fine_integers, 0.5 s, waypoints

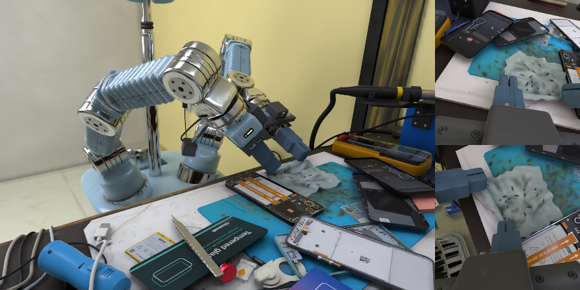R 664 -66 797, 18 63 -75, 96 -27 1, 1. L 653 29 796, 91 6 -42, 6 -100 0, 1. Camera 1040 -453 1031, -76 54 -35, 57 82 2
66377,-6642,79711,-20768,-15756,-7843,128,65313,2945,79625,-26133,-806,-16732,111

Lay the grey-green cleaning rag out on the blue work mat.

67618,-6748,83075,-21226,-14960,-9379,2,67623,2797,83011,-28312,-832,-12909,5
